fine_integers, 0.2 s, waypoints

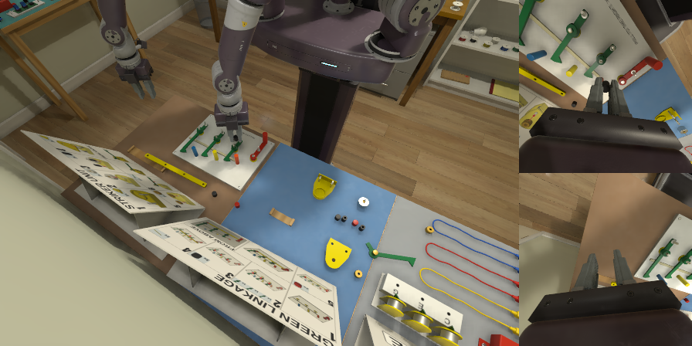R 358 -495 140, 0 1 -100, -52 85 0, 30. L 343 -126 113, 0 1 -100, -57 82 1, 15. Base. Camera 742 232 727, -44 -30 -85, -53 85 -3
35846,-49549,14020,-8481,30246,82,3019,34290,-12602,11290,-9445,29902,131,1490,0,0,0

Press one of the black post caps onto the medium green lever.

35840,-49559,14008,-8482,30247,80,3019,33724,-17273,10195,-9454,29933,2,0,3,1,1
